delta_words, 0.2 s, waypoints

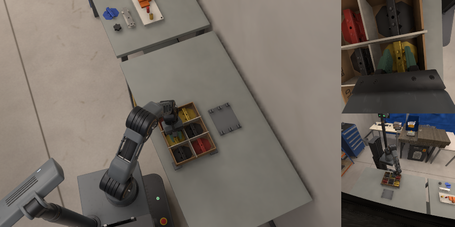R 52 1569 538, 23 82 -52, -92 1 -39, 32. Base. Camera 1613, 2 92 39, 100 -2 0

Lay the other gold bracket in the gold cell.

R left 4 up 41 away 10 tipnear 1 open 9 B500500500
